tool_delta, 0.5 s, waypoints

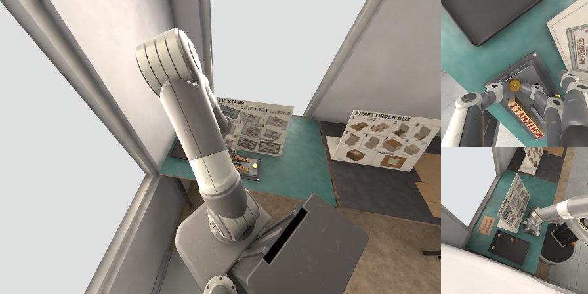R -7 783 481, -1 100 0, 75 1 66, 21, tips 0 -23 175, 30 95 177, 0 21 177, -30 95 176. Base. Head -42 54. Camera 829, 0 81 59, 100 0 0

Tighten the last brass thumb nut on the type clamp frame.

R503500483500500501507t500496500i500507496m500504500r500507496 B500500500
